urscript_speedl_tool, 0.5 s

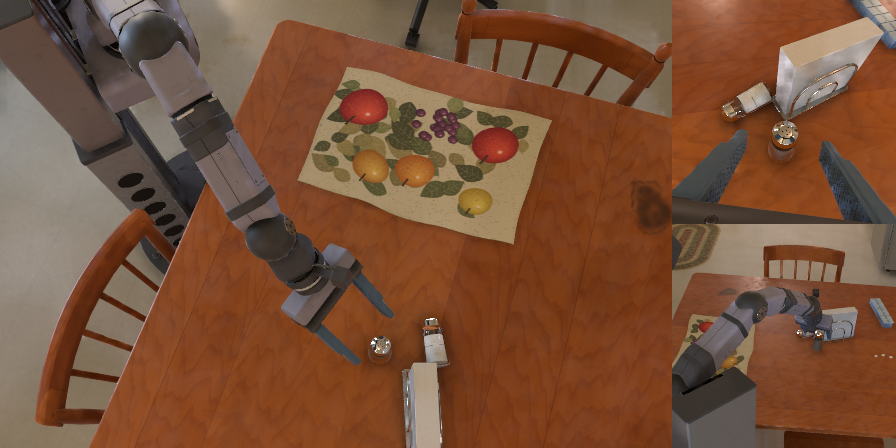R 1 1069 193, 49 79 -37, -60 0 -80, 84. Camera 1166, -5 94 34, 100 5 0

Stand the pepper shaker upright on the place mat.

speedl(in_tool([-0.025, 0.002, 0.114, -0.01, 0.00, 0.01]), a=5)
rq_move(88)
